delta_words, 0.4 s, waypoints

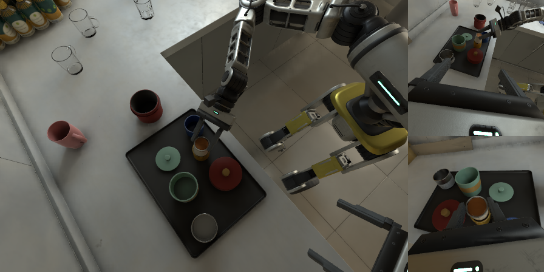R -8 596 204, -45 54 -71, -85 0 53, 50. L 243 427 -33, -64 55 53, 67 7 74, 110. Camera 1505, 0 94 35, 100 1 0

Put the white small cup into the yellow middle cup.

R down 14 away 1 tipaway 2 tipright 2 close 11 L right 0
